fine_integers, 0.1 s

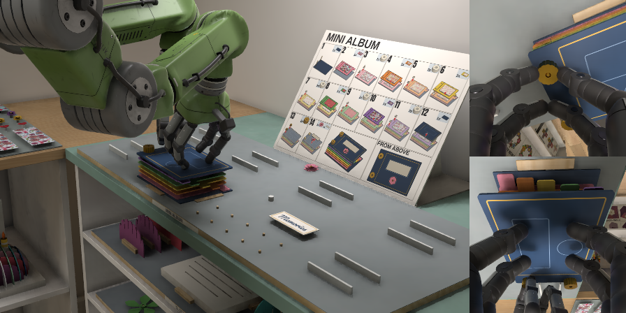R 400 62 883, 1 37 -93, -100 2 0, 36, tips 19 -26 147, 18 26 147, -18 26 147, -18 -26 147. L 420 180 880, -7 3 -100, -42 -91 0, 16, tips 18 16 147, 18 -16 147, -18 -6 143, -18 8 144. Base. Camera -225 -936 1277, 55 77 -32, 81 -58 1
39970,6216,88321,-19973,20319,3814,3579,1866,-2579,14659,1842,2600,14671,-1842,2597,14684,-1842,-2608,14674,42026,17979,87999,-30529,6677,1139,1553,1845,1565,14687,1842,-1587,14700,-1842,-629,14337,-1842,754,14355,0,0,0

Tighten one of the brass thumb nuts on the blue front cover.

39929,6203,88089,-19948,20321,3791,3764,1792,-2562,14662,1842,2731,14760,-1842,2605,14678,-1842,-2616,14669,42546,18613,88037,-27924,13672,1059,61,1845,865,14387,1842,-487,14300,-1842,-697,14303,-1842,821,14322,5,6,1
